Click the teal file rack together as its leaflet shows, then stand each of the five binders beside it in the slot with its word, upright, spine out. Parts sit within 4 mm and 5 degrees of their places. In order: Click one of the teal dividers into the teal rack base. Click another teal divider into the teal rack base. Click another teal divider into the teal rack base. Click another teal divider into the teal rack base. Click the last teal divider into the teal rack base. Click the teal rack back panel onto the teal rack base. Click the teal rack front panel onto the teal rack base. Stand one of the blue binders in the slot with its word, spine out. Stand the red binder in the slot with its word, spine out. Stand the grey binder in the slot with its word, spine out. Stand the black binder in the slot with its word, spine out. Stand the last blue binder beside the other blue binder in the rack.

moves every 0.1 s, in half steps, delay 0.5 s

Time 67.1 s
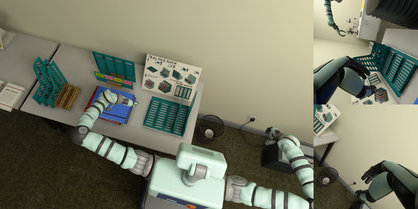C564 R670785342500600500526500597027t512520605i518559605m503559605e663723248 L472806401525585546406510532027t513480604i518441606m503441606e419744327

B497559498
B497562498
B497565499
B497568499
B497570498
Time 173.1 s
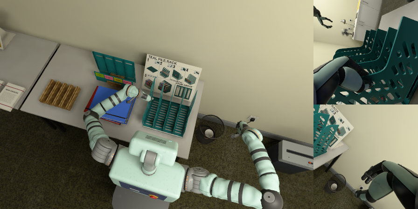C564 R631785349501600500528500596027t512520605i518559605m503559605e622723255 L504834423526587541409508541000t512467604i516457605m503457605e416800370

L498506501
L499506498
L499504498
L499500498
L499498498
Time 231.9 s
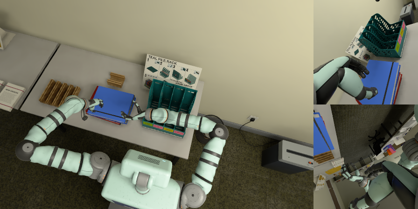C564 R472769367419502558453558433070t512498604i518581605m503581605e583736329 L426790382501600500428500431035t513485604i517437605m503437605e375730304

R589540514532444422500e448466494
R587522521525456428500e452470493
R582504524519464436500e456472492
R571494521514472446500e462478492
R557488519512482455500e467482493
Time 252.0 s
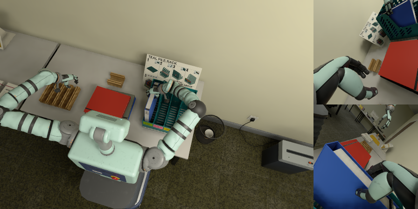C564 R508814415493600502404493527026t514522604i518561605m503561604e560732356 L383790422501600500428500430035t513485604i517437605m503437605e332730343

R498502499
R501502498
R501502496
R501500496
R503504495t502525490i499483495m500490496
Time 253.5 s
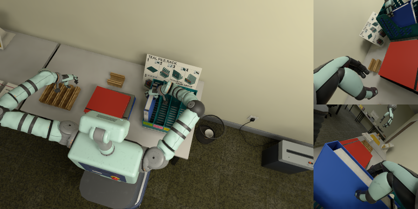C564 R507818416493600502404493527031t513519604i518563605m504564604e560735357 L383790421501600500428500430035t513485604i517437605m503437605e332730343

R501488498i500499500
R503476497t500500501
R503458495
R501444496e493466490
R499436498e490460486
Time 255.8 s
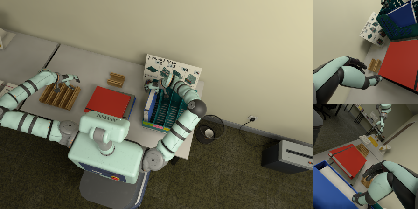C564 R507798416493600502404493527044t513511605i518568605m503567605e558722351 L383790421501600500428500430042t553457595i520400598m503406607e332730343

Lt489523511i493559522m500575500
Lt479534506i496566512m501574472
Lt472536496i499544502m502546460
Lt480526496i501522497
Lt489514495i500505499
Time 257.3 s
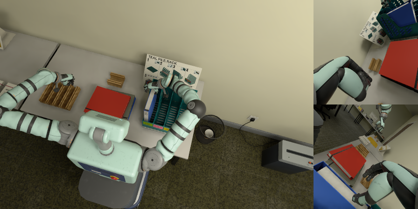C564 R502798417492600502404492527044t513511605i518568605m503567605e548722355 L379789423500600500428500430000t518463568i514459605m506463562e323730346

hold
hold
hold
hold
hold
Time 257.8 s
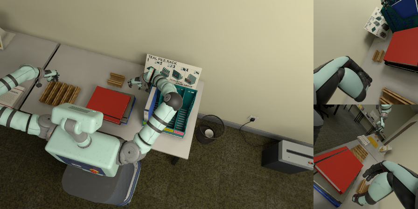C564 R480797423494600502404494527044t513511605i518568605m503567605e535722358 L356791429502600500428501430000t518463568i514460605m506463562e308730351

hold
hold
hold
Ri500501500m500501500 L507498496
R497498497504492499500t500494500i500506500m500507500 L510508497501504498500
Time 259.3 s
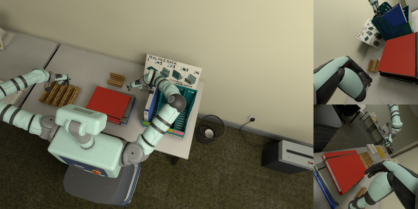C564 R480800420495599513400495498070t513498605i518580605m503580605e535724360 L373802428509600501417508445000t518463568i514460605m506463562e308736361

R489508482519454495500 L529566498502512493500
R488508480521454494500 L515562496
R488508480521454494500 L507558496
R486510481519452495500 L503542495e510526512
R487512483519452495500 L501526496e507512509
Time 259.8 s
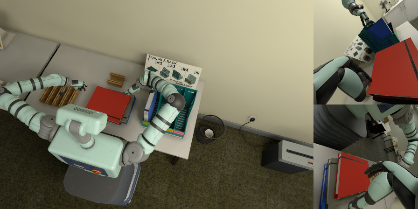C564 R476803416490595530414507450070t513497605i518580605m503580605e534727362 L396822428523597499406522472000t518463568i514460605m506463562e313756382

R489510482519454495500 L501510498
R489508484521454492500
R490508486521454494500e484494509 L501496498
R489510482519454495500
R489512482519454493500
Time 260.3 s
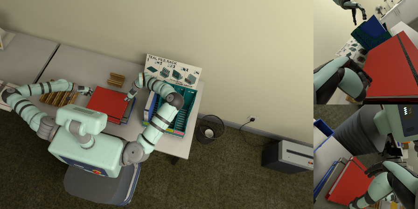C564 R472806412479588542445524420070t513497605i518580605m503580605e532727364 L399837428525597499406524476000t518463568i514460605m506463562e315766386

R489512482521454494500
R489510484521454494500
R492512486521454494500
R494520487519452495500
R498526492519452495500
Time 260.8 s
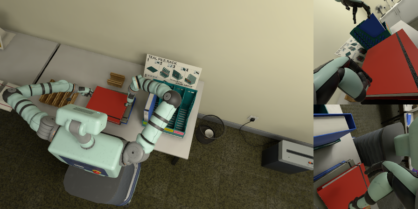C564 R468809408464582545486543411070t513497605i518580605m503580605e528726366 L399838428525597499406524476000t518463568i514460605m506463562e315766386

R501534496521454492500
R503540497521454494500
R503542497519454495500
R501542496521454494500e480510516
R503540497521456494500
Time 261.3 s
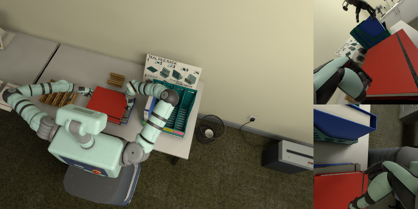C564 R465814405448575540528559425070t513497605i518580605m503580605e526726368 L399838428525597499406524476000t518463568i514460605m506463562e316766386

R504534499517460495500
R503526497513470494500
R503516497510482497500
R502506499504492499500
R501500498
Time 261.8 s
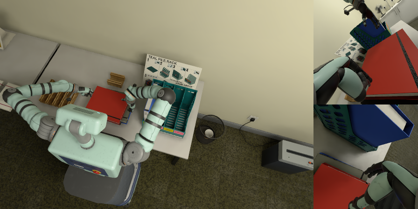C564 R465826405437572529559569458070t513497605i518580605m503581605e522729372 L399838428525597499406524476000t518463568i514460605m506463562e316766386

hold
hold
L498506499
L496516501501500502500
L498524499
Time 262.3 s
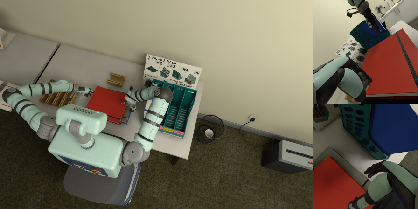C564 R465832405434572521568570477070t513497605i518580605m503581605e520731373 L399838428525597499406524476000t518463568i514460605m506463562e316766386

L499528498
L499524498
L499516498
L501512498
L501510498
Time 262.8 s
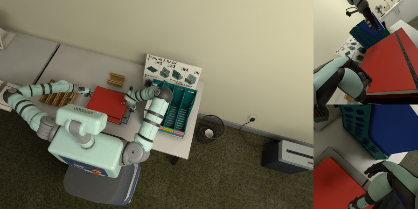C564 R465832405434572521568570476070t513497605i518580605m503581605e520731373 L398841428524597499406523476000t518463568i514460605m506463562e316769386

L499510496
L499514498
L499520498
L499524496
L499526496
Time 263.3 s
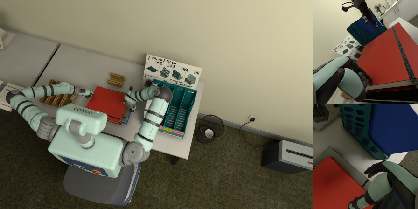C564 R465832404434572521568570476070t513497605i518580605m503581605e520731373 L398847428525597499406524476000t518463568i515460604m506463562e316772386

L499528496
Li500498501
hold
hold
Li499497501
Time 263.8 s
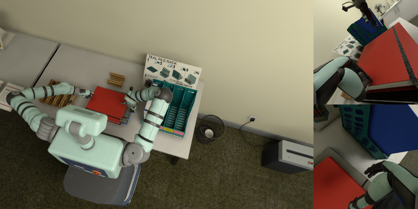C564 R465832404434572522568570476070t513497605i518580605m503581605e520731373 L398847428525597500406524476000t518463568i515461604m506463562e316773386

L499530496
L499534496
L499538496
L499538496
hold
L504530491
hold
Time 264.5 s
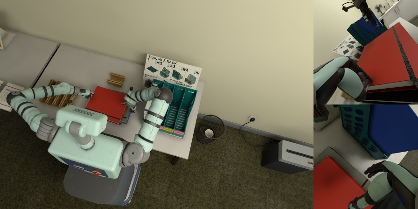C564 R465832404434572522568570477070t513497605i518580605m503581605e520731373 L398847428525597500406525476000t518463568i515462604m506463562e317774386

hold
Li498490503
hold
Li498490503
hold
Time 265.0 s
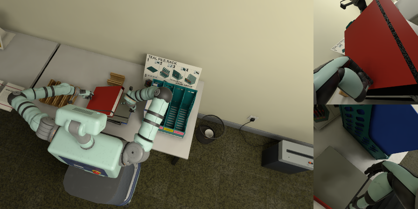C564 R465832405434572521568569476070t513497605i518580605m503581605e520731373 L397852429524597499406523476000t518464568i516466602m506463562e317776386

R498494501499500496500 Li498490503
R493486498500500492500
R485478498498502486500 Li498489503
R479470498495504481500 Li498487504
R475474499493504481500 Li498486504
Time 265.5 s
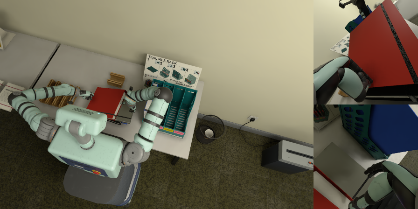C564 R465832404434572522568570476070t513497605i518580605m503581605e520731373 L398852428524597499406523476000t518464568i515463603m506463562e317776386

R471486502496502487500 Li498487503
R465500508498500492500 Li498487503
R460514511i500498500m500499500
R459520516t500505500i500494500m500493500 Li498490502
R463518517t500511500m500489500
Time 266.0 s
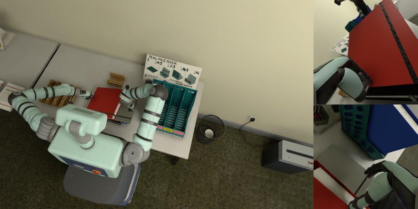C564 R461827404444580520575560473070t513497605i518580605m503581605e510726375 L398852428524597499406523476000t518463568i515461604m506463562e317776386

R474514511i500494500m500495500 Li498491502
R485508504t500502499i500494500m500495500
R494502500t500502499m500498500 Li499493502
Rt500505500i500496500m500497500 Li499492502
R502498499t500501500i500499500m500499500
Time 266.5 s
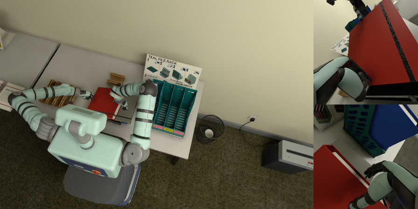C564 R450830408448583519578555472064t513500605i518576605m503577605e499731379 L398852428524597499406523476000t518463568i514458605m506463562e317776386

Rt500505500i500496500m500496500 Li499495501
Rt500509500i500491500m500491500
Rt500512500i500488500m500488500 Li499497501
Rt500499500i500497500m500488500
Ri500503500m500495500 Li499497501
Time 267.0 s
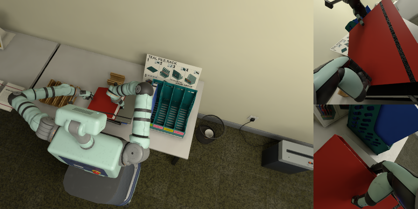C564 R447832409448583519578556472048t513509604i518569605m503570605e497732380 L398852428524597499406524476000t518463568i514457605m506463562e317776386

Rt500505499i500497499m500499499 Li499495501
Rt502523496i499486497m500495498
Rt503536490i499477494m500490496 Li499495501
Rt504540484i499477492m500486494
Rt504540485i499481494
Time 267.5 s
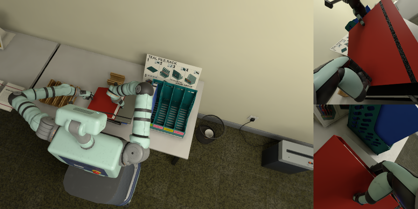C564 R447832409447583519578556472037t513511605i518563605m503558606e497732380 L398852428524597499406524476000t518463568i514458605m506463562e317776386

Rt505542483i499481493m501486494
Rt505541484 Li499497501
Ri500480493
Re495508504
Re527532507
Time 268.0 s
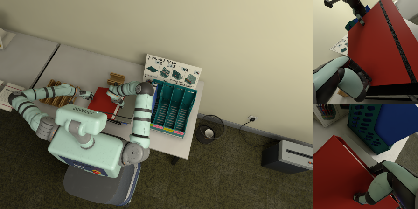C564 R447831409447582519578557472030t512513604i517556604m503557605e497732380 L398852428524597499406523476000t518463568i514458605m506463562e317776386

Re549566511 Li499498501e502506501
Re553582510
Re547588505
Re538592502 Li500498500
Re529592498
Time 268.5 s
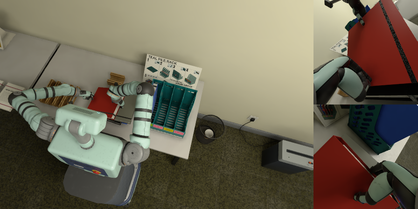C564 R447831409446582520577557472030t512514604i517556604m504557605e501735381 L398852428524597499406523476000t518463568i514458605m506463562e317776386

R499496498499500498500e517576495 L501498498i500499500
R494488500501502502500e507538496 L501494498
R480474503503502503500 L501486498
R465456508502502499500 L499478496i500502500
R454438515496504493500 L498466494i500503499
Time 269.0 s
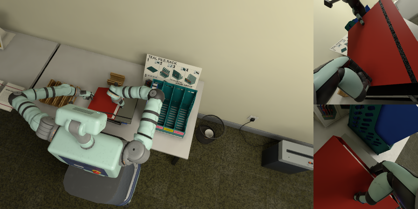C564 R447831409446582519577557472030t512514605i517556604m504557605e513754381 L398852428524597499406523476000t518463568i514459605m506463562e317776386

R447424519491508482500 L500454492
R453412517489512474500 L501442487i500501500
R469404509489516474500 L499426482e490440493
R482400503489520474500 L493414481501498502500e487434483
R490396501487524477500e454456492 L483410482499494504500e483432469
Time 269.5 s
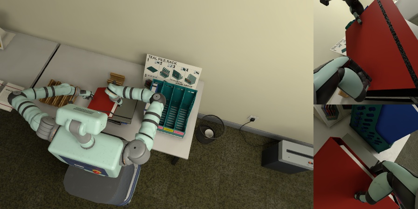C564 R441825412446582521576558471027t512517604i517556604m504557605e509758383 L398849428524597499406523476000t518463568i514458605m506463562e316773386

R493398498488526478500e423438478 L467412486498488507500
R495414497486528481500 L450420499496480509500
R498424499492530486500 L433424506497474511500
R504446493494532493500 L430430509495472512500
R509458493496536499500 L429426512496470514500
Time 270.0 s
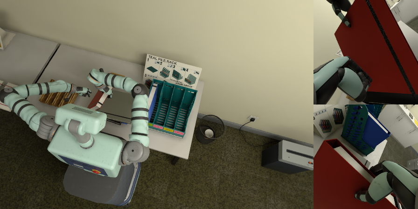C564 R432804415468593516583536456026t512517604i517556604m504557605e489742383 L396833426524597500406523475000t518463568i514460605m506463562e313760383

R513468494498538501500 L428424510496470516500
R513472494498538501500 L429426507496470514500
R509472493498536501500 L434432508497472513500
R507470494498536501500 L444444509497478511500
R506468492497538503500 L462462506498484507500
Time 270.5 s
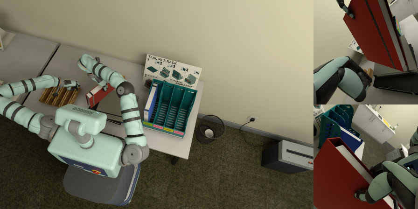C564 R431781415487599511568517429026t514517604i517556604m504556604e474728377 L378810426513599501412512453000t518463568i514460605m506463562e308739364

R507468494497538503500 L480480503499490504500
R511468495498538501500 L496490499
R511468495498538501500t502536484
R510468493497536503500
R508468492497536503500 L501498496
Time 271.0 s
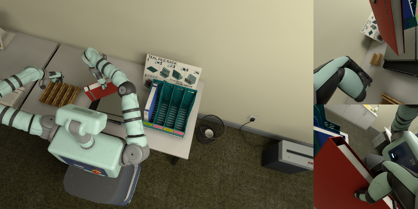C564 R434774414491599512538514409026t514517604i517556604m504556605e477728378 L360792429502600500426501433000t518463568i514460605m506463562e308731352

R506468492498538501500
R507468494498538501500
R507468494496538501500
R507470494497538503500e527512507
R509470493499536502500
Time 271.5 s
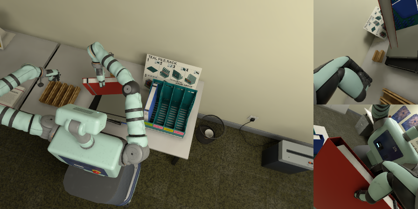C564 R436766414494599511503511401026t514518604i517556604m504556605e483727378 L359791430500600500428500430000t518463568i514460605m506463562e308731351

R510468491498536501500
R509468489496538501500
R506468490496538501500
R504468493498538501500
R507468494496538501500
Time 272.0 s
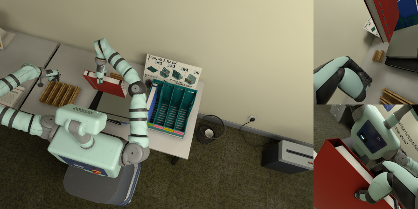C564 R437759413497600509467508406026t513518604i517556604m504556605e491729379 L358791430500600500428500430000t518463568i514460605m506463562e308731351

R507468494496538501500
R509468495498538501500
R509470493496536501500
R510470493497536503500
R509468493498538501500
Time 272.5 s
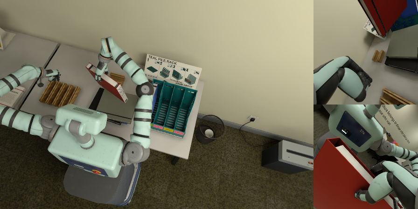C564 R438752412500600507435505424026t513518604i517556604m504556605e499730379 L358791430500600500428500430000t518463568i514460605m506463562e308731351

R507468494496538501500t501536484m500486494
R507470496496534501500
R505476496498528501500
R505480496500522500500
R503486495500512500500
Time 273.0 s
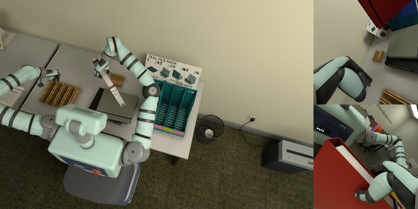C564 R440744412500600503412502452026t513518604i517556604m504556605e507730377 L358791430500600500428500430000t518463568i514460605m506463562e308731351

hold
hold
R503494495500500500500
hold
L503494495
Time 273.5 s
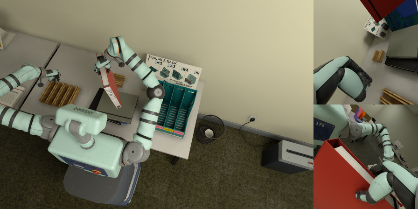C564 R441739412500600501403500477026t511518604i517556604m503557605e511729376 L358791430500600500428500430000t518463568i514460605m506463562e308731351

hold
hold
hold
R517496493500504500500
R539496491500508500500
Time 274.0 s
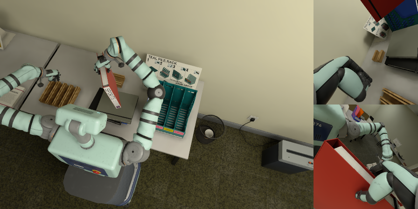C564 R441739411500600500403500478026t511518604i517556604m503557605e511729376 L358791430500600500428500430000t518463568i514460605m506463562e308731351

R570494489501512502500e556518484
R592494489501514504500t505536485
R604498487499518504500
R608500486499520504500
R608498486499520502500
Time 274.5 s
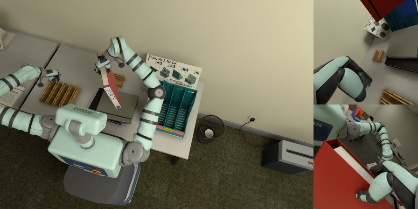C564 R444739411500600500402500480026t511518604i517556604m503557605e515730375 L358791430500600500428500430000t518463568i514460605m506463562e308731351

R609494488499518502500
R612494492499518504500
R617494494501520504500
R616496492501520502500
R611498490499520502500
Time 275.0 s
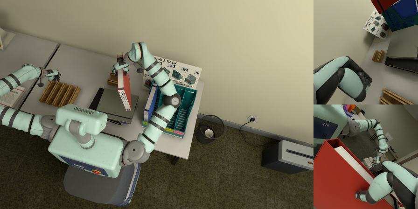C564 R470740409495600501400496496026t512518604i517556604m503557605e537736364 L359791430500600500428500430000t518463568i514460605m506463562e308730351

R609500488499520504500
R609502488501520504500
R595508490501516502500
R576514491499514502500
R549536499500510500500
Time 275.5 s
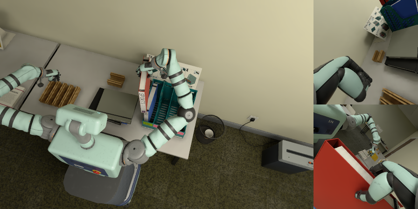C564 R501740407492600502401491515026t512518604i517556604m503557605e552739348 L359791429500600500428500430000t518463568i514460605m506463562e308730351

R524560504500504500500
R507572502
R501574502
R501566504
R504556505
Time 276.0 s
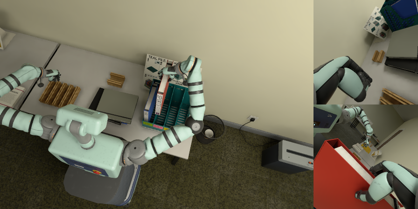C564 R526744405488599504406487531026t512518604i517556604m503557605e558742337 L359791429500600500428500430000t518463568i514460605m506463562e308730351

R502550508
R501548510
R503548510
R504548507
R504546505
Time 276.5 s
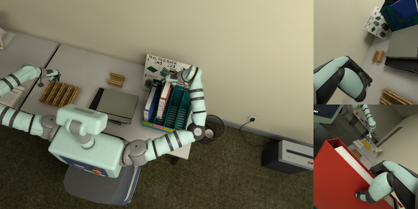C564 R529765408488599504406487531026t512518604i517556604m503557605e561751333 L359791429500600500428500430000t518463568i514460605m506463562e308730351

R501546502
R499544498
R498544494
R498544492
R498542492
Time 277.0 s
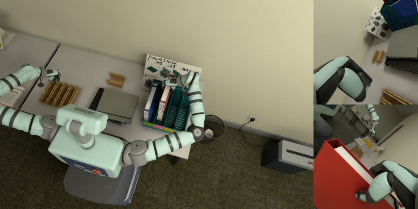C564 R530779410488599503406487531026t512518604i517556604m503557605e562756334 L359791430500600500428500430000t518463568i514460605m506463562e308730351

R498542494
R498542494
R498542492
R497542490
R499538490
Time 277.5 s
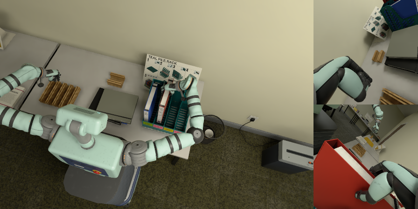C564 R530795410488599503406487531026t512518604i517556604m503557605e562763332 L359791429500600500428500430000t518463568i514460605m506463562e308730351

R500534492
R500524494
R499512496
R499502496
R499496498
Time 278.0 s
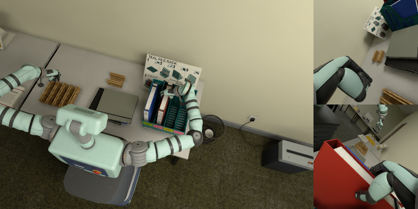C564 R529808409488599503406487531026t512518604i517556604m503557605e563769330 L359791429500600500428500430000t518463568i514460605m506463562e308730351

hold
hold
hold
hold
R497494497
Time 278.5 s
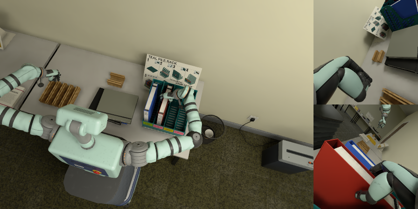C564 R530814408488599503406487531026t512518604i517556604m503557605e563771330 L359791429500600500428500430000t518463568i514460605m506463562e308730351

hold
R498492499
hold
hold
hold
